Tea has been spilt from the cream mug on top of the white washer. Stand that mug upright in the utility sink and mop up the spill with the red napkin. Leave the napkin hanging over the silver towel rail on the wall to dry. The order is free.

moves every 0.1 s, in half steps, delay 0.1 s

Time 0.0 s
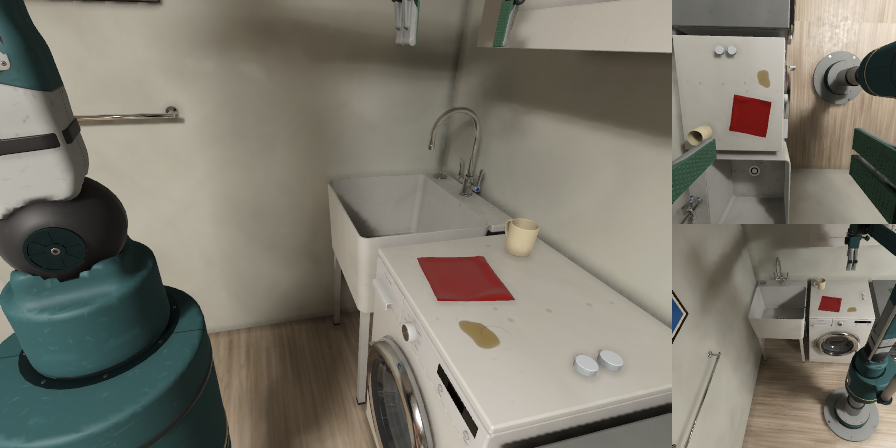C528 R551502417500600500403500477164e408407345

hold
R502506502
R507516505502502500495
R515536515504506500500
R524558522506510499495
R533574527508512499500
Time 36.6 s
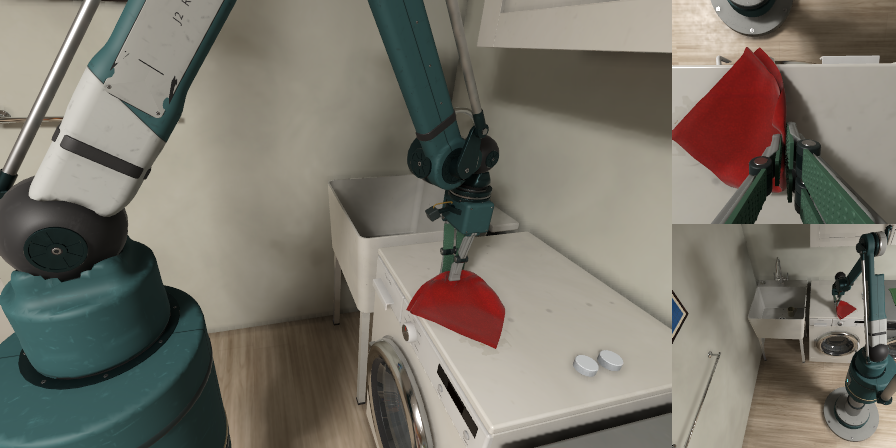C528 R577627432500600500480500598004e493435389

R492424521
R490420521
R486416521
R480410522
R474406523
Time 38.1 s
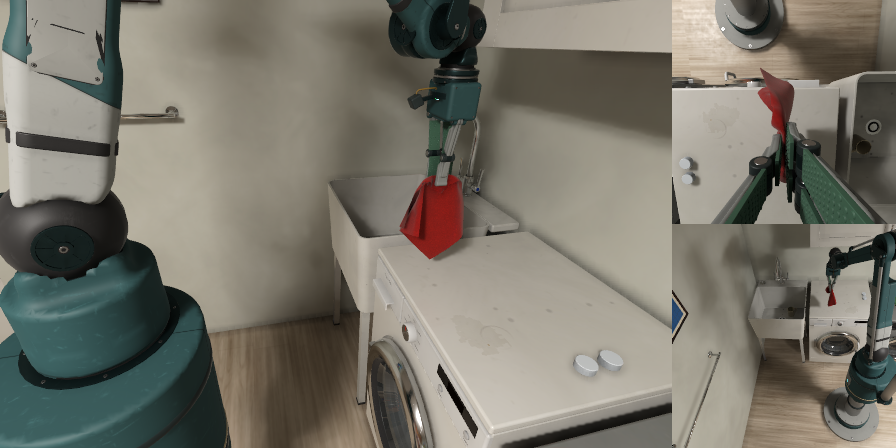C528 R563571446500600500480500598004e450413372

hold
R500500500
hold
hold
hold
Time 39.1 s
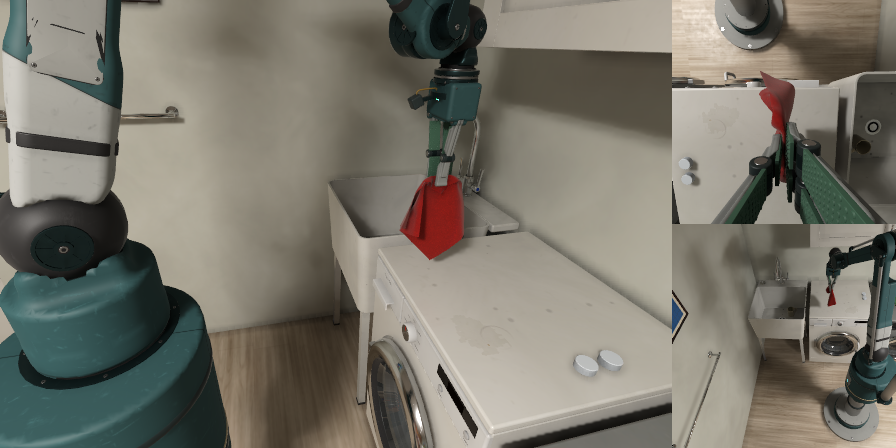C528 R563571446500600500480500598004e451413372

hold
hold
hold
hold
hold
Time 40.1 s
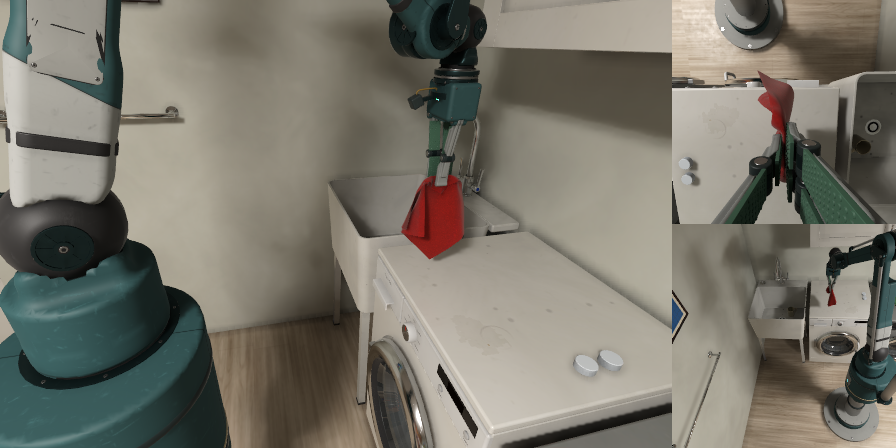C528 R563571446500600500480500598004e451413372

hold
hold
hold
hold
hold
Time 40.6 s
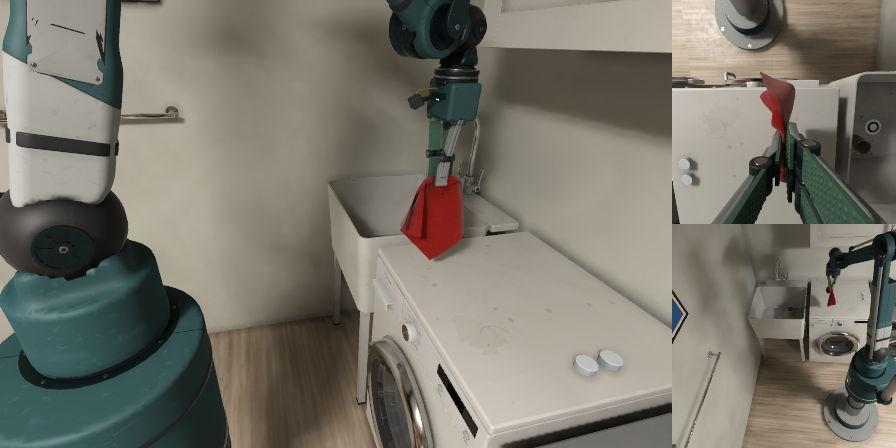C528 R563571446500600500480500598004e451413372

hold
hold
hold
hold
hold
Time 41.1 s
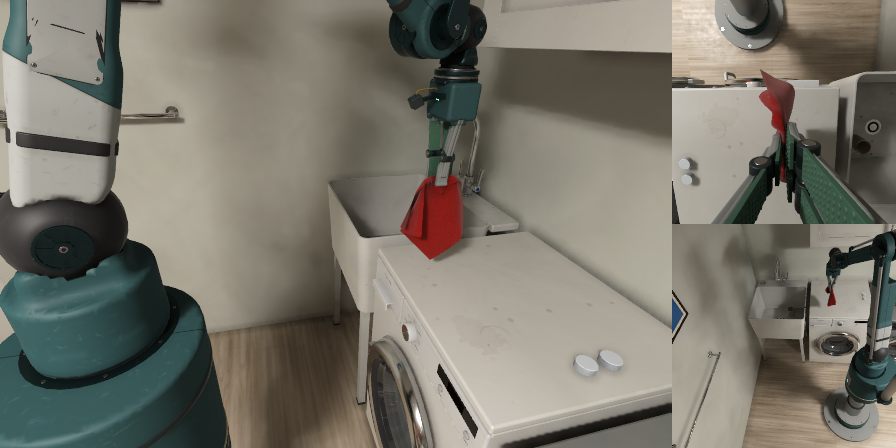C528 R563571446500600500480500598004e451413372

hold
hold
hold
hold
hold
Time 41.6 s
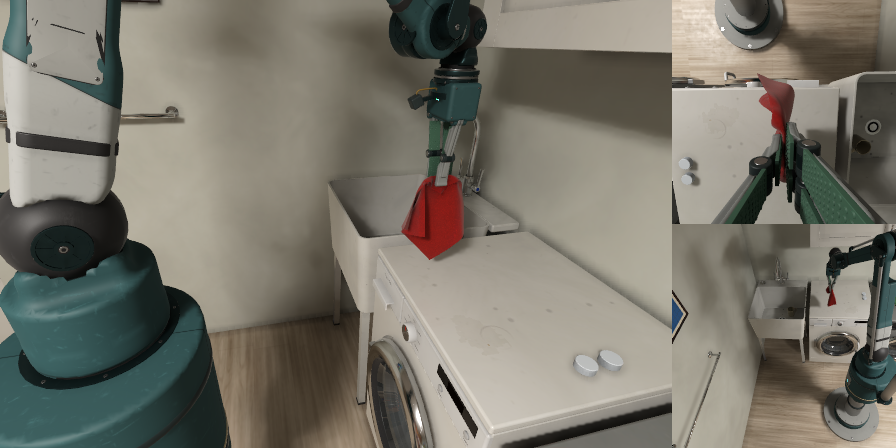C528 R563571446500600500480500598004e451413372

hold
R488498505
R471492511502500500500
R448486521506500501500
R428480527508500501500
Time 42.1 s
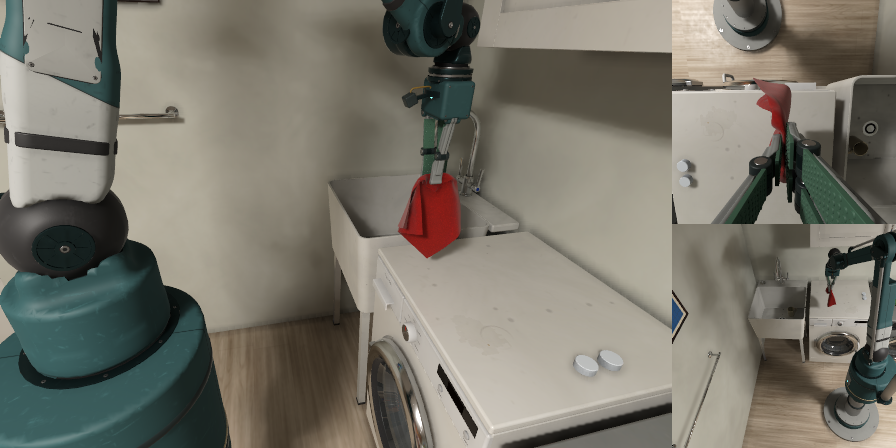C528 R559570447500600502480498598004e448412371

R413476535508500501500
R405474537510500503500
R403474540511500505500
R401474540511500505500
R402474542513498505500
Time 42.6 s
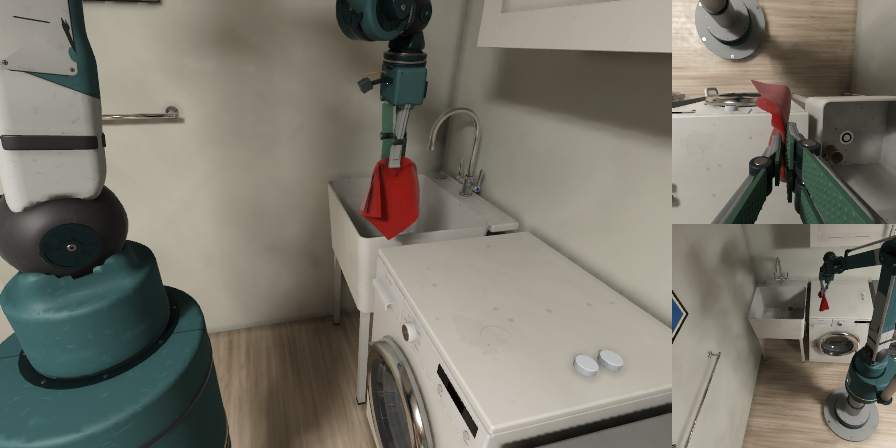C528 R534563457499600509481491598004e432408363

R403474540513498505500
R403474540513500505500
R403474540513500505500
R403474540513498507500
R403474540513498507500
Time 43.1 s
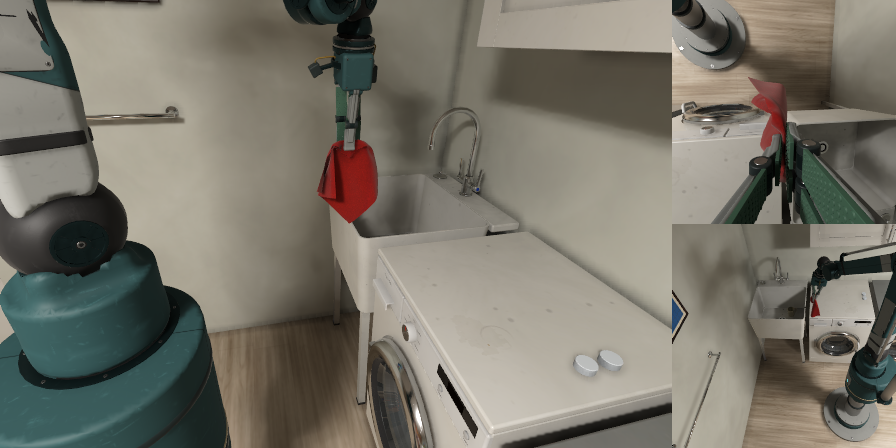C528 R507555468498598518480482596004e417407351

R403474540513500507500
R403474540513500507500
R403474540513498507500
R403474540513498507500
R403474540513498505500
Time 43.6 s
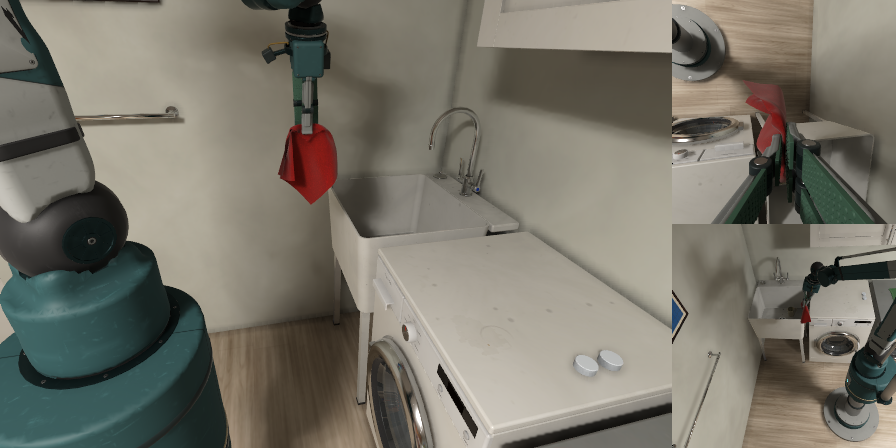C528 R480548479496596526480473594004e408407338

R403474540515498505500
R401474540515500507500
R401472540513500509500
R404474541513498507500
R403474540513498507500
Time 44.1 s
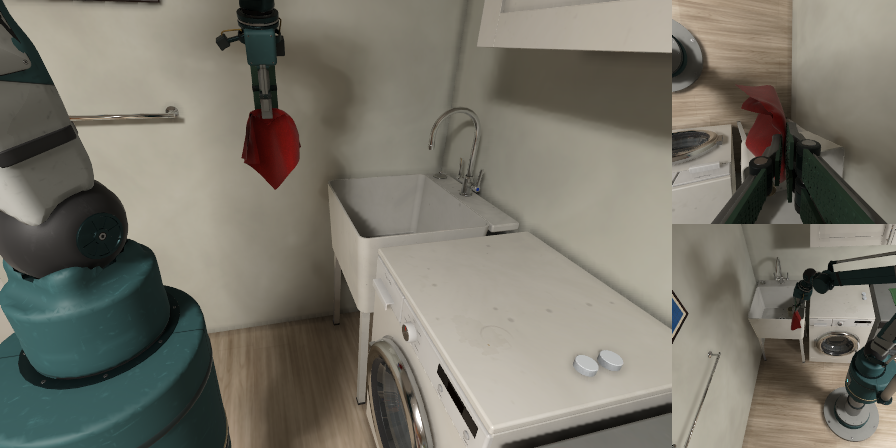C528 R452541490495593535481464591004e406408326

R401472540513498507500
R404474541513496507500
R403474540513496507500
R403472540515498507500
R401472540515498507500
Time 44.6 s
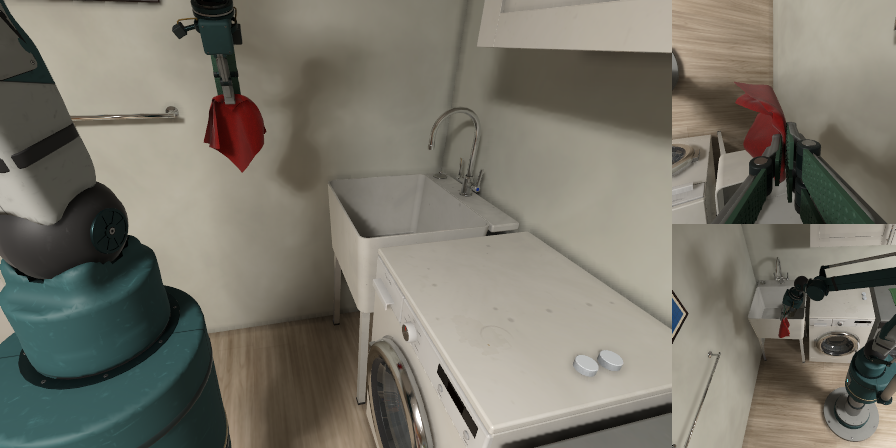C528 R425533501493590543481456588004e410409320

R401474540513498507500
R404474541511498509500
R403472540513496507500
R401472540513496507500
R401472540513498507500
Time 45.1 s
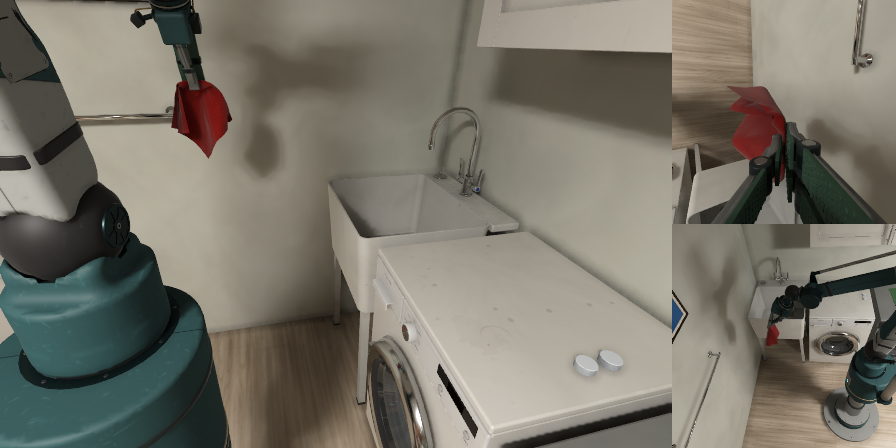C528 R398526512491585552481447583004e416409321

R404474541513498507500
R402474542513496507500
R402472542511496505500
R402472542511498505500
R401474540513498507500
